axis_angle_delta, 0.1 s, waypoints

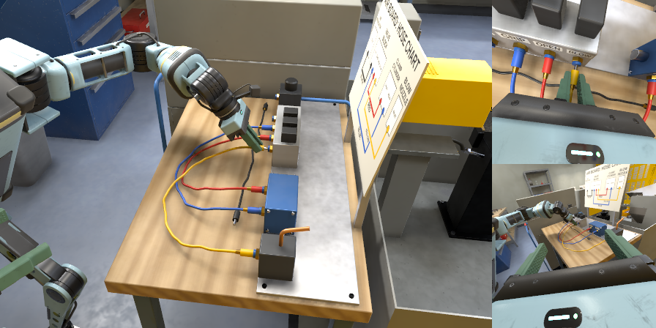R 470 -106 259, 22 97 -7, 97 -22 6, 110. L 593 487 58, 56 18 -81, 30 -95 0, 13. Base. Camera 920 -319 700, -32 71 -63, 91 41 1

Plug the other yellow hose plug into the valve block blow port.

right position: 0.0 0.0 0.0
left position: 0.9 0.3 0.0; rotation: -0.65 0.65 -0.39 0.4; gripper: 0.0
